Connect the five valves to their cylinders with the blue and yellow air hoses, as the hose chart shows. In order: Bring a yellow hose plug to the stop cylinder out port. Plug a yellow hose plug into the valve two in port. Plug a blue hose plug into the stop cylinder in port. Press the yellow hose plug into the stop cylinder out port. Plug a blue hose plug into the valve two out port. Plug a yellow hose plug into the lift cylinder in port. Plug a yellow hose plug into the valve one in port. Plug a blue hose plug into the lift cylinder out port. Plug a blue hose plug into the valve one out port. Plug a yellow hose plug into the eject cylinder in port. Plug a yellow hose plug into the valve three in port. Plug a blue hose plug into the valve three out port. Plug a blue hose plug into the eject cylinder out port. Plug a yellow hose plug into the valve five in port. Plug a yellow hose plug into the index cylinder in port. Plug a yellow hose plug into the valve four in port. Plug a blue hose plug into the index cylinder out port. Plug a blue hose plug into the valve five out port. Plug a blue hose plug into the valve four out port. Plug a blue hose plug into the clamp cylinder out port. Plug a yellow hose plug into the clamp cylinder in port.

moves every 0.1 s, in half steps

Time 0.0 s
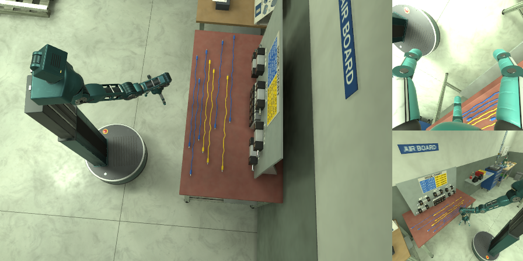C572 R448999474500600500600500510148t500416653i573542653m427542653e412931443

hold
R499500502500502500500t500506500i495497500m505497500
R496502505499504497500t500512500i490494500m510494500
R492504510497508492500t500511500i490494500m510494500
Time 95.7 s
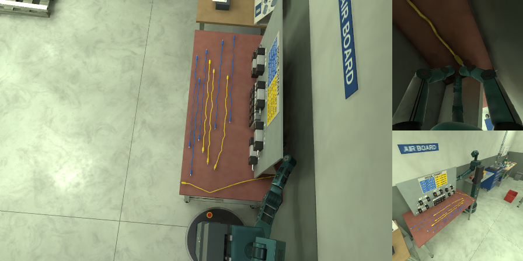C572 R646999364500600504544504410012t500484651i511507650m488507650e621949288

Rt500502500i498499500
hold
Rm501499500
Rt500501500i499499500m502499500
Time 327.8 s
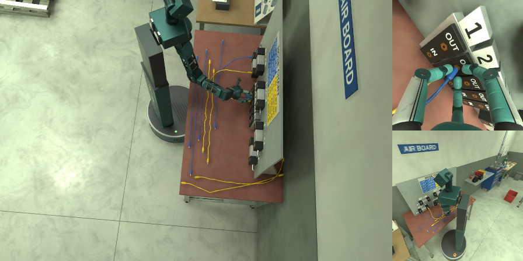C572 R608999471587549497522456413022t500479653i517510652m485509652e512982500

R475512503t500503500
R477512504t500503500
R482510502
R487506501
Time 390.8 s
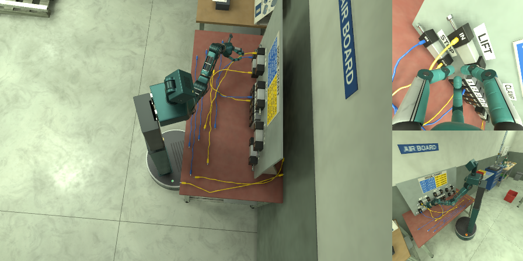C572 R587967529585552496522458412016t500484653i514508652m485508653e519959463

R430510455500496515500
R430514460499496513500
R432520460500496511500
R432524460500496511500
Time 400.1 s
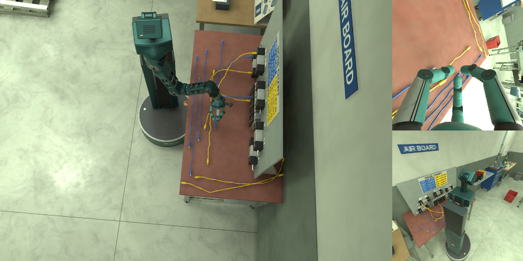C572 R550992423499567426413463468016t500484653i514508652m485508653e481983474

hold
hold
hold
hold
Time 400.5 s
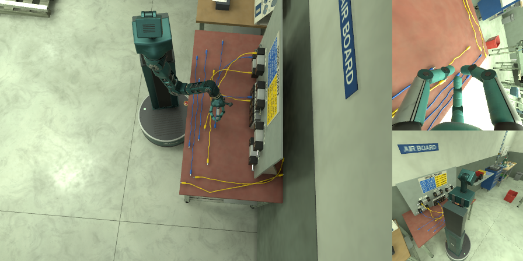C572 R550992424499567426413463468016t500484653i514508652m485508653e481983474

R497506501500502500500
R494512504
R490520509500506500500
R487528512498508499500
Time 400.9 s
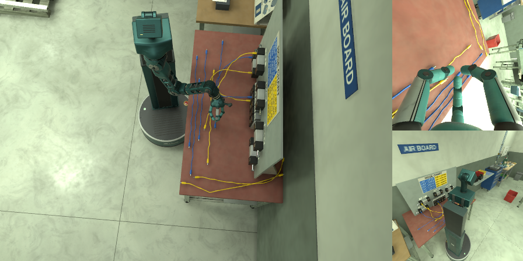C572 R549995424497567426412463470016t500484653i514508652m485508653e480983475

R483540515498510499500
R481546516498512499500
R480546518499512502500
R479546520499512502500
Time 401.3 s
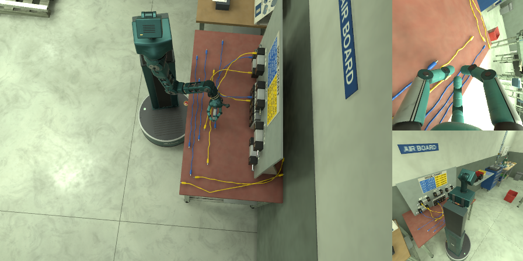C572 R545999428491566425410462477016t500484653i514508652m485508653e474985477

R478546517498512499500
R478546517498512499500
R480548518498512499500
R480546518500512500500
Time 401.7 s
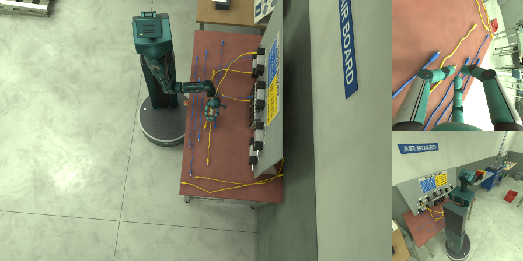C572 R540999431485565426409462485016t500484653i514508652m485508653e469986479

R481542516500512500500
R483534515500510500500
R487524510498506499500
R493516506
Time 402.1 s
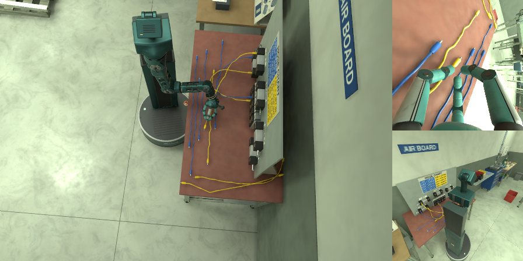C572 R536999434479565427408462493016t500484653i514508652m485508653e467986480

R497508503500502500500
hold
hold
hold
R499502497m501500500
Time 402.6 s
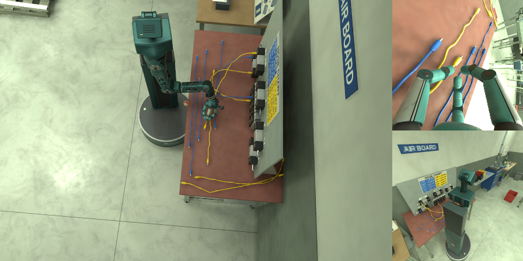C572 R536999435478565427408462494016t500484653i514508652m485508653e467986480

R497506492
R492512486
R490516481
R491518479
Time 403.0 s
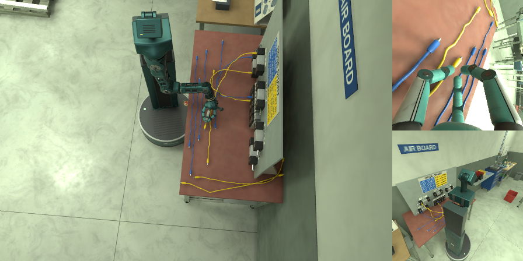C572 R535999432478565427408462494016t500484653i514508652m486508653e466986479

R493518480
R495516485500498500500
R496516488
R497514490
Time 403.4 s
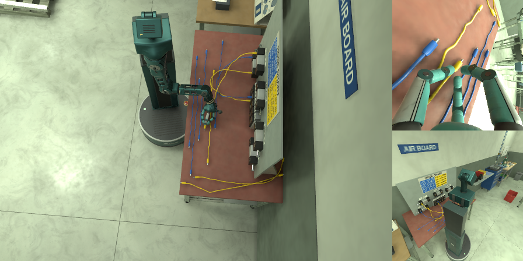C572 R534999429479565427408462493016t500484653i514508652m486508653e464987479

R498512493
R499508497
R498506499
hold
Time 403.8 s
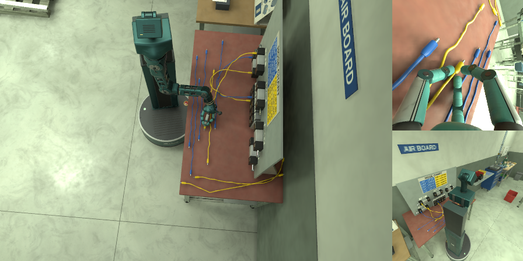C572 R533999428479565427408462493016t500484653i514508652m486508653e464987479

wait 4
R500502500
hold
hold
R501502503
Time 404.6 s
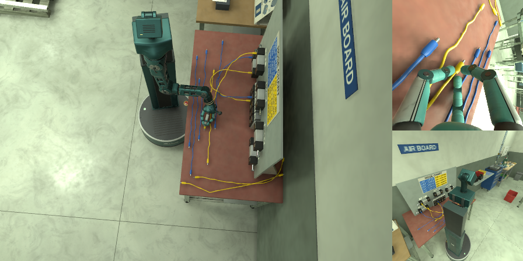C572 R533999428479565427408462493015t500485652i514508652m486508653e464987479

R504502506t500502500i498499500m503498499
Rt500504500i496498500m505497499
R502502501m505497500
R500502500t500504500i496498500
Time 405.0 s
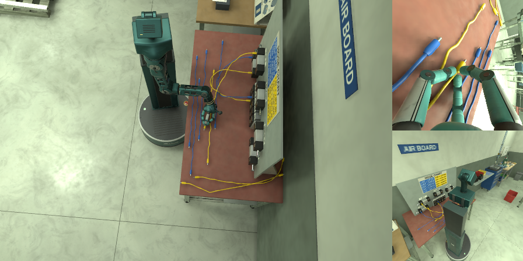C572 R534999429479565427408462493009t500488652i512507652m489506652e464987479

R500502500t500504500i496498500m504498500
Rt500504500i496498500m505497500
Rt500505500i496498500m506497499
Rt500500499i496497500m502499499
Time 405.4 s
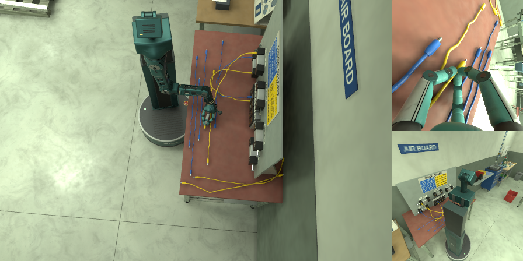C572 R534999429479564426408462493003t500490654i507504653m491505654e464986479

Rt500500499i496497500
Rt500504498i499499499m504497498
Rt500509496i493496495m511494494
Rt500510496
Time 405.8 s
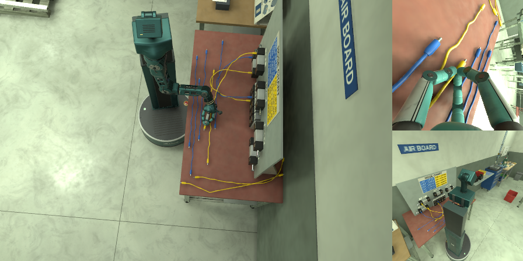C572 R534999429479564426408462493003t500489653i506504653m491505654e465986479

Rm511494494
hold
hold
R498500499
R498496499
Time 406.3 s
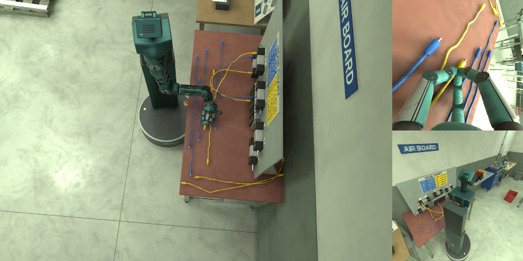C572 R534999429479564426408462493001t500490653i505503652m491505654e464987479

R500492500
R501488498
R501488498
hold
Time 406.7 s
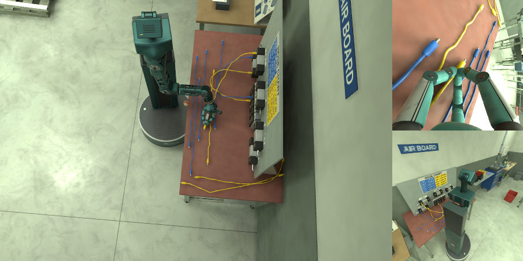C572 R534999429479565427408462493001t500490653i505503652m491505654e464987479

hold
hold
R503490503499498502500
R507480509499494502500
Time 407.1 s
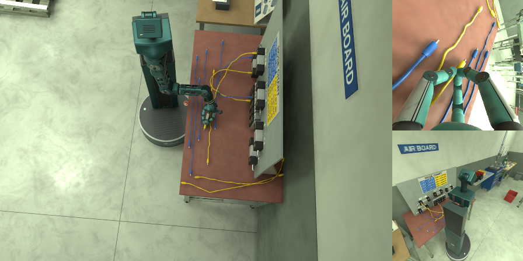C572 R534999429479564426408461492001t500490653i505503652m491505654e465986479

R513462516500488500500
R516448524498482499500
R520440531498476499500
R522438537497474501500
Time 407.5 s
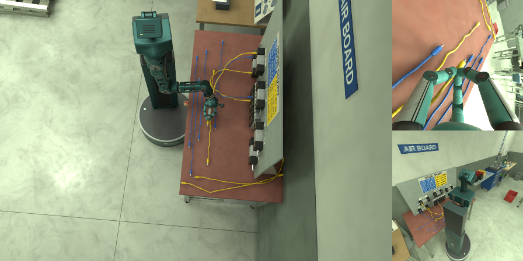C572 R538999434491564423410462479001t500490653i505503652m491505654e464987480

R523446539497472501500
R523456541497470501500
R522464543497470501500
R524466544500468500500
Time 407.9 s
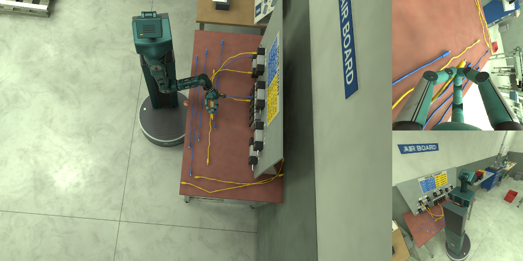C572 R544999444507562422417461461001t500490653i505503652m491505654e463987480

R524468544500466500500
R522470543500466500500
R524474544500466500500
R524476544500466500500
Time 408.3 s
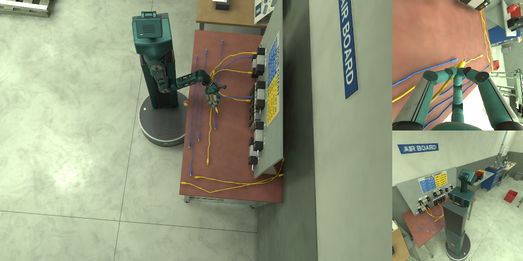C572 R549999453527562426429461441001t500490653i505503652m491505654e462987481

R526480544500466500500
R526484544500466500500
R525488540500466500500
R524492537500468500500
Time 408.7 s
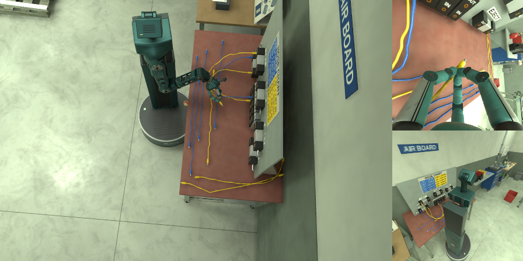C572 R555997462544562435446460426001t500490653i505503652m491505654e462987481

R526496538499468497500
R526498538499468497500
R527502536500468500500
R529502535500466500500
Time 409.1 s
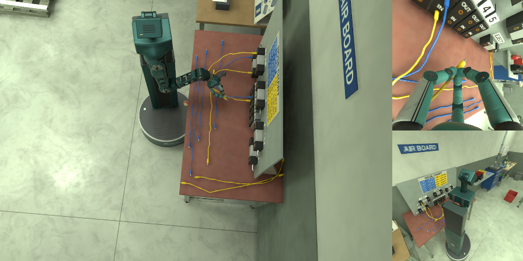C572 R561997471558561447464460415001t500490653i505503652m491505654e463987481

R529504535500466500500
R531504536500466500500
R531506536500466500500
R532510534500466500500
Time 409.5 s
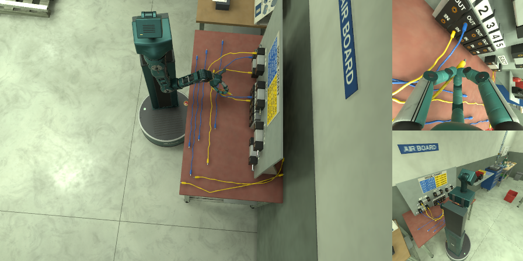C572 R568998479570561462486460409000t500490653i505503652m491505654e466986481

R532512534500466500500
R533514532502466501500
R530514527502468501500
R526514521502474501500
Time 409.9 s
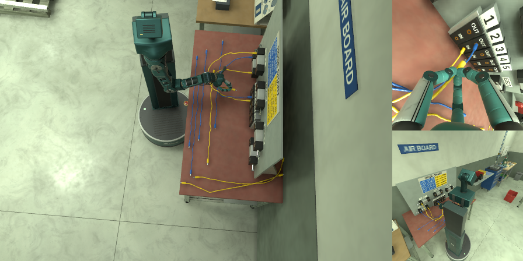C572 R574999486577561480508460409000t500490653i505503651m491505654e470986481

R519510516502482501500
R511506511499488502500
R504502506
R502500501500498500500
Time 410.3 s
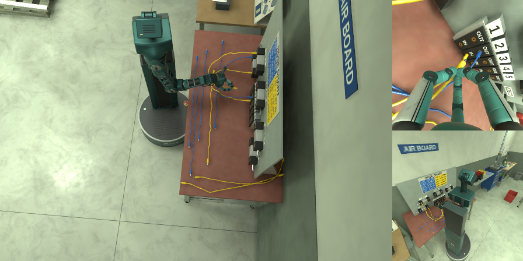C572 R577999488577562486515460409000t500490653i505503651m491505654e473985480

hold
hold
hold
R504506500
R511512500500498500500
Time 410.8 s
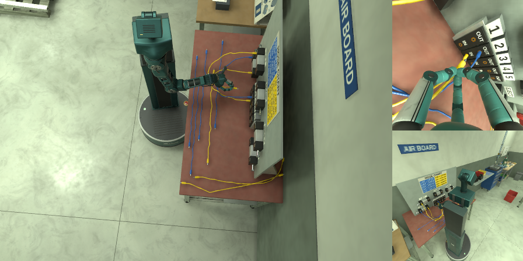C572 R577999488578561486515461409000t500490653i505503651m491505654e473985480

R522518498500496500500
R532526495500494500500
R536532495500494500500
R538536496500492500500i494496496
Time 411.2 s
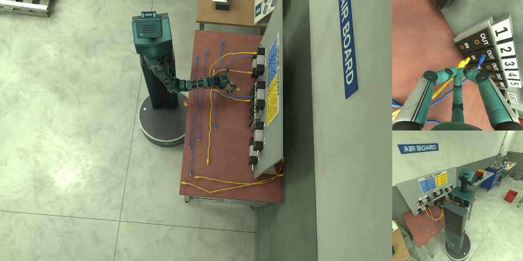C572 R582999487578562488518461410000t500490653i505503651m491505654e478984480

R536536495t500510495i492495495m513493493
R535532494500494500500t500511495i491495495m514492492
R532530495t500510496i492496496m513493493
R529528496502496501500t500508496i495497497m510494494
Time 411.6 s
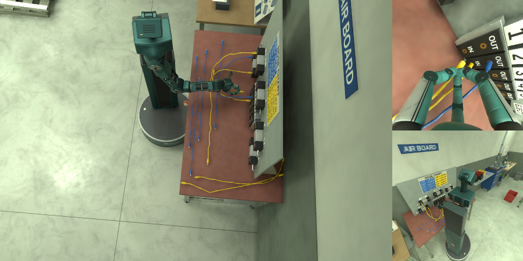C572 R591999487578562492522460411000t500490653i504503651m492505654e484982479

R526526499
R522524500
R517518500
R511514500
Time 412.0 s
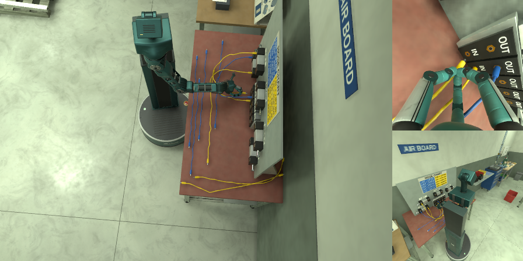C572 R596999486578562493523461411000t500490653i505503652m491505654e488980478

R506510500
R504506500
hold
hold
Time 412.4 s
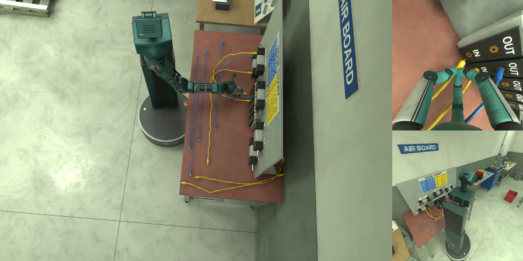C572 R597999486578562493523461411000t500490653i505503652m491505654e489980478

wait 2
R504502500499500497500
R511502500500500496500
R515502500500498496500
R516500498
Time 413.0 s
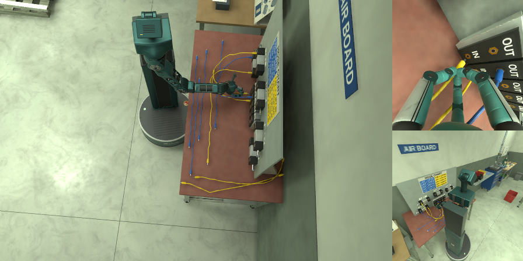C572 R598999486580560493522461411000t500490653i505503652m491505654e490979478

R512500498501500498500
R508498501
R506500500
R506500500
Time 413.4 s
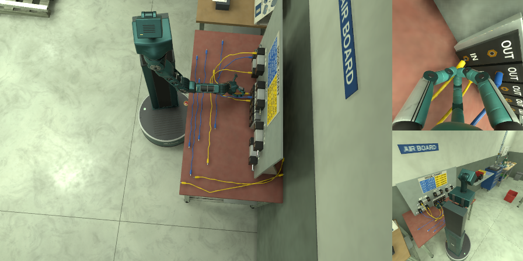C572 R601999486580559494522460411000t500490653i505503652m491505654e492979478

R504500500
R504500500
R507500498
R507498498
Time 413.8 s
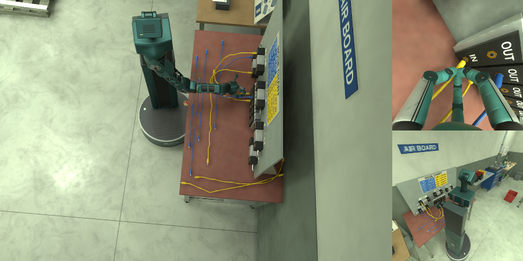C572 R602999486580559494522460411000t500490653i505503651m491505654e493978478

R509498499
R509498499
R508498501
hold
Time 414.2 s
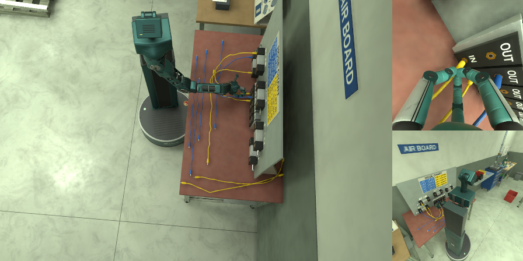C572 R603999486580559494522460411000t500490653i505503651m491505654e495977478

hold
hold
R503500499
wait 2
Rt500507497i496498498m509495495
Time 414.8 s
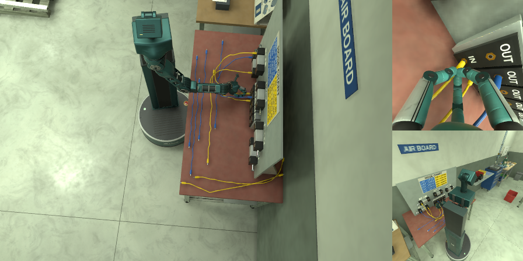C572 R603999486580559494522460411000t500490653i505503651m491505654e495977478

Rt500501498i502501499m503498497
Rt500495499i508505501m496502499
Rt500493499i510506501m494503499
R500502500t500493500m494504500
Rt500496500m496503500
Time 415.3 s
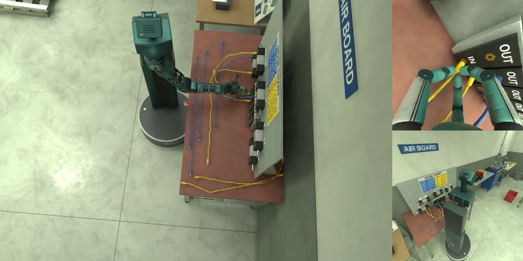C572 R604999486580559494522460411015t500484652i513508652m487508653e495977478

Rt500499500m498501500
hold
hold
R498500499
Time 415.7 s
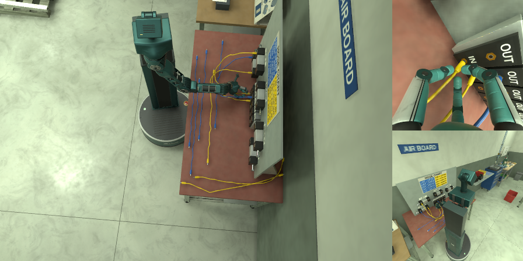C572 R603999486580559494522460411018t500483652i515509652m485509653e495977478

R496500500498500495500
R494502500497500486500
R496502500497500480500
R496502499498498478500
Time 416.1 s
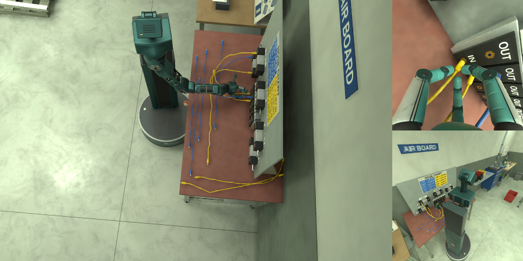C572 R603999486586551493518457412018t500483652i515509652m485509653e491979478

R498504499498498478500
R496506499498498478500
R498504499498500478500
R496504499497500480500
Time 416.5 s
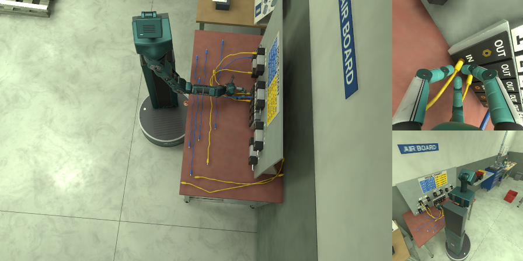C572 R602999486593536493511453412018t500483652i515509652m485509653e486981478

R498502499498500484500
hold
hold
hold
Rt500505500i496498500m505497500
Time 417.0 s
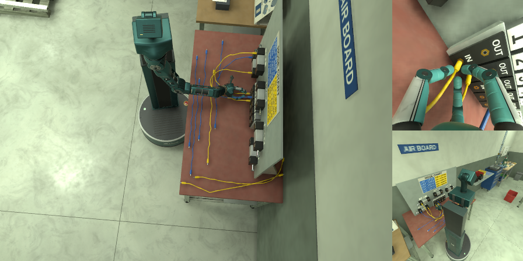C572 R602999486595531493509452413018t500483652i515509652m485509653e485982479

hold
Rt500505500i496498500
Rt500503499i496498498m504497498
R500500500501500498500t500510495i487493493m513493492
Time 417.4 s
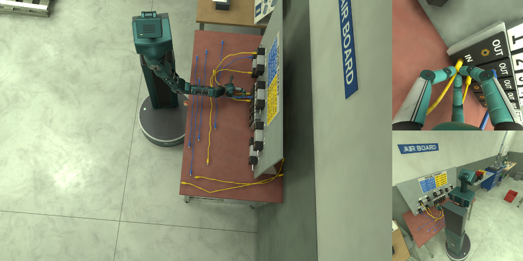C572 R602999486595531493509452413008t500488652i510506652m490506652e485982479

Rt500502499i498499499m503498499
Rt500506497i494497497m508495495
Rt500511494i491495494m514492491
Rt500513493i488493492m517490489
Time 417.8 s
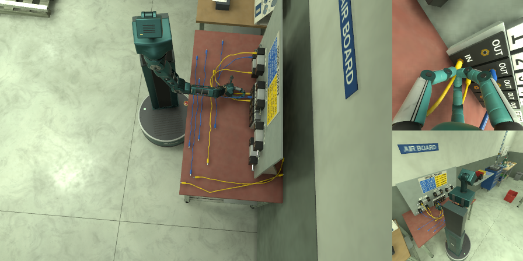C572 R602999486595531493509452413000t500490651i504502648m492505651e484982479

hold
Rm515491490
Rt500511494i493496495m515491491
Rm514492491
Rt500510495i493496496
Ri494496496
R500500500m513492492
R504500500
R509500499t500509496i495497497m512493493
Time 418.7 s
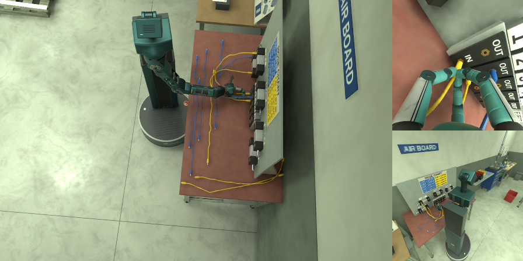C572 R602999486595531493509452413000t500490651i503502648m492505651e485982479

R511498500
R513496499i496498497
R516496498t500508496i496498498m511494494
R516498498i497498498m510494494
